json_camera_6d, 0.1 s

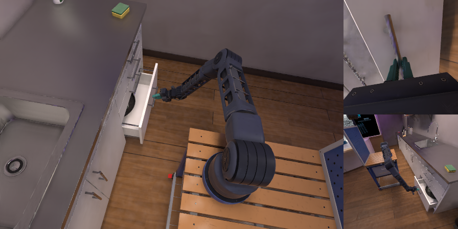R -131 -133 1545, -89 10 43, 42 53 74, 12. Camera 1469, 9 -51 -86
{"arm": {"position": [-0.131, -0.133, 1.545], "rotation": [0.153, -0.844, 0.515, 0.420, 0.527, 0.739], "gripper": 0.012}}

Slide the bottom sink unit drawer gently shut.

{"arm": {"position": [-0.155, -0.137, 1.544], "rotation": [0.152, -0.843, 0.516, 0.414, 0.529, 0.741], "gripper": 0.000}}
